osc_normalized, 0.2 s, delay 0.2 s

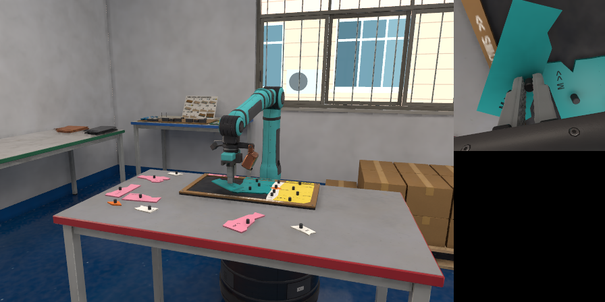R 586 -60 68, 0 -1 -100, -100 2 0, 11. Base. Camera 1852 340 477, -93 -31 -21, -31 95 0

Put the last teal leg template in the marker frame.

[-0.019, 0.119, -0.033, 0.002, 0.003, 0.245, 1.00, 0.000, 0.000, 0.000]
